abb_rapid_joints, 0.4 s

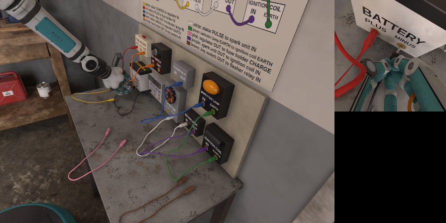R joints -2 28 114 10 -7 118, 715 13 50, 70 0 -71, -43 -80 -42, 3, tips 0 -8 147, 9 -2 147, 4 8 148, -7 10 145, -11 -4 146. Torso joints 563. Base. Camera 216 -711 553, 59 55 -59, 71 -70 5
MoveAbsJ [-1.5,27.5,114.5,10.2,-6.7,118.0], vmax, fine, tool0;
g_MoveTo 3.2;
Set_thumb [0.0,-7.9,147.4];
Set_index [8.9,-1.8,147.1];
Set_middle [3.9,7.8,148.1];
Set_ring [-6.9,10.2,145.4];
Set_little [-11.2,-4.3,145.8];
Set_torso [562.6];
Set_base [0.0,0.0,0.0];

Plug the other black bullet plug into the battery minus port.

MoveAbsJ [-1.4,27.8,114.0,10.0,-6.5,118.1], vmax, fine, tool0;
g_MoveTo 0.0;
Set_thumb [0.0,2.9,140.6];
Set_index [-4.3,1.3,139.2];
Set_middle [-4.3,-6.2,138.5];
Set_ring [-0.4,0.5,138.9];
Set_little [-0.1,0.4,138.8];
Set_base [-0.1,0.0,0.0];
